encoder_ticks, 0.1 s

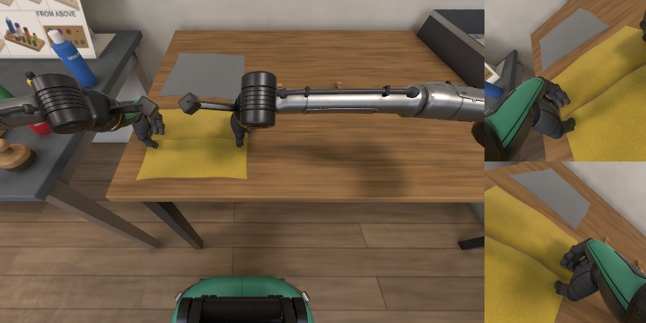R joints 97 31 -94 115 44 -79 91, 505 7 15, 1 7 -100, 100 1 1, 31, tips 15 23 124, 21 69 125, 4 71 124, -13 68 122, -28 70 110. L joints 116 73 -115 129 50 -56 70, 499 214 15, 1 -7 -100, -100 2 -1, 29, tips 15 -26 124, 21 -68 125, 4 -71 125, -13 -67 122, -27 -70 110. Torso joints 160. Base. Head 0 43. Camera 179 0 387, 55 0 -83, 0 -100 0
3155,2398,973,3356,2551,1145,3079,31,15,23,124,21,69,125,4,71,124,-13,68,122,-28,70,110,3368,2875,739,3512,2619,1411,2848,29,15,-26,124,21,-68,125,4,-71,125,-13,-67,122,-27,-70,110,160,0,0,2048,2047,2536

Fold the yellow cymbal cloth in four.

3152,2398,969,3356,2543,1147,3083,19,16,33,122,21,66,124,4,69,125,-13,66,122,-28,68,110,3365,2876,737,3512,2611,1414,2852,18,16,-33,123,20,-65,125,4,-68,124,-13,-65,122,-27,-67,110,160,0,0,2048,2047,2536
